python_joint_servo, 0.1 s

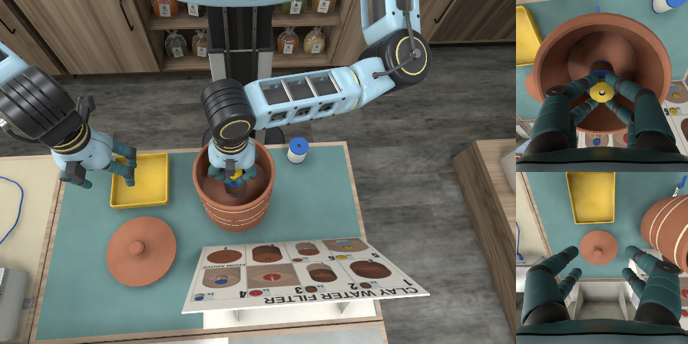R joints 73 64 -75 112 82 -92 -43, 441 -269 281, 0 0 -100, 0 100 0, 62, tips 18 -39 131, 19 39 131, -19 39 131, -19 -40 131. L joints 63 9 -75 89 -117 99 159, 427 -35 229, 0 0 -100, 10 100 0, 7, tips 19 11 130, 19 -12 131, -19 -11 130, -19 12 130. Torso joints 864. Base. Camera 686 -19 818, -40 5 -92, 7 100 3
right.servo_j([1.267, 1.119, -1.312, 1.962, 1.439, -1.605, -0.747])
right.gripper.move(0.062)
right.move_thumb(0.018, -0.039, 0.131)
right.move_index(0.019, 0.039, 0.131)
right.move_middle(-0.019, 0.039, 0.131)
right.move_ring(-0.019, -0.040, 0.131)
left.servo_j([1.107, 0.157, -1.308, 1.555, -2.035, 1.726, 2.774])
left.gripper.move(0.007)
left.move_thumb(0.019, 0.011, 0.130)
left.move_index(0.019, -0.012, 0.131)
left.move_middle(-0.019, -0.011, 0.130)
left.move_ring(-0.019, 0.012, 0.130)
torso.move(0.864)
base.move(0.000, 0.000, 0.000)

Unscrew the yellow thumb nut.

right.gripper.move(0.063)
right.move_index(0.019, 0.040, 0.131)
right.move_middle(-0.019, 0.040, 0.131)
left.servo_j([1.107, 0.158, -1.308, 1.557, -2.034, 1.728, 2.775])
left.gripper.move(0.012)
left.move_thumb(0.019, 0.015, 0.130)
left.move_index(0.019, -0.016, 0.131)
left.move_middle(-0.019, -0.015, 0.130)
left.move_ring(-0.019, 0.015, 0.130)
